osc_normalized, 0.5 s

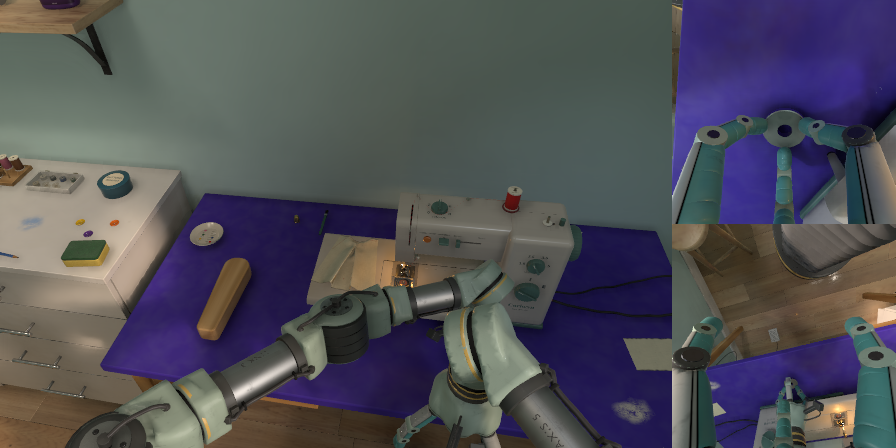R 452 23 977, 0 0 -100, 0 100 0, 142, tips 0 -82 147, 71 41 147, -71 41 147. L 676 180 766, 0 0 -100, -16 99 0, 38, tips 0 27 144, 24 -16 145, -22 -12 144. Camera 172 -145 1675, 38 63 -68, 83 -56 -5

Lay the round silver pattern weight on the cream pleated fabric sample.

[-0.003, -0.001, 0.002, 0.000, 0.000, 0.000, -1.00, 0.000, 0.000, 0.000, 0.000, 0.000, 0.000, 0.000, 0.000, 0.000, -0.205, 0.273, 0.546, 0.002, -0.004, -0.173, 0.67, 0.000, 0.000, 0.000, 0.000, 0.000, 0.000, 0.000, 0.000, 0.000]
